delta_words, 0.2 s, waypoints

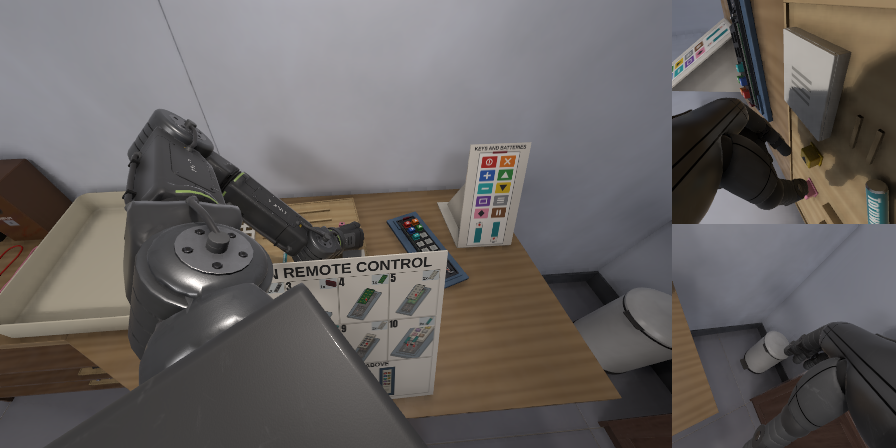R 458 220 68, 0 100 0, 80 0 60, 81, tips 13 -10 103, 18 89 104, 3 89 105, -11 90 102, -24 88 86. L 26 563 441, -14 62 77, -99 -11 -9, 15, tips 12 -20 105, 13 -59 106, 5 -36 62, -8 -33 55, -18 -33 50. Base. Head 53 49. Camera 599, 0 76 65, 100 0 0

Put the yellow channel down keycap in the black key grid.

R away 1 tipaway 0 L up 5 tipnear 14 tipright 2 close 1t500500500i500500500m500500500r500499501l500500500 B500500501
